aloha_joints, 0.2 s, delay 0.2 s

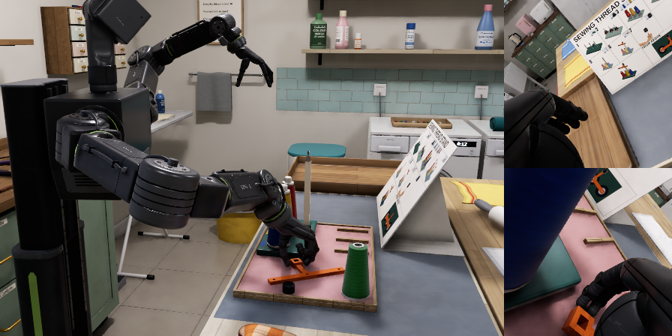R joints 82 53 -101 117 45 -55 60, 504 -142 26, 0 0 -100, 94 35 0, 29, tips 13 18 104, 20 59 106, 5 59 105, -9 34 56, -18 33 50. L joints 30 113 1 110 109 -76 20, 393 412 366, 0 0 -100, -100 0 0, 81, tips 13 10 103, 18 -89 104, 3 -90 105, -11 -90 102, -24 -88 86. Torso joints 706. Base. Camera 436 -1170 500, -3 97 -25, 100 3 0
[0.525, 1.967, 0.013, 1.925, 1.908, -1.334, 0.343, 1.00, 0.013, 0.010, 0.103, 0.018, -0.089, 0.104, 0.003, -0.090, 0.105, -0.011, -0.090, 0.102, -0.024, -0.088, 0.086, 1.435, 0.917, -1.754, 2.049, 0.793, -0.951, 1.050, 0.35, 0.013, 0.018, 0.104, 0.020, 0.059, 0.106, 0.005, 0.059, 0.105, -0.009, 0.034, 0.056, -0.018, 0.033, 0.050, 0.706, 0.000, 0.000, 0.000]

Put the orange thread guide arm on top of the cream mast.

[0.522, 1.967, 0.015, 1.924, 1.908, -1.333, 0.343, 1.00, 0.013, 0.010, 0.103, 0.018, -0.089, 0.104, 0.003, -0.090, 0.105, -0.011, -0.090, 0.102, -0.024, -0.088, 0.086, 1.425, 0.914, -1.755, 2.045, 0.780, -0.947, 1.057, 0.05, 0.013, 0.029, 0.103, 0.019, 0.049, 0.104, 0.005, 0.050, 0.104, -0.009, 0.034, 0.055, -0.018, 0.033, 0.050, 0.705, 0.000, 0.000, 0.000]
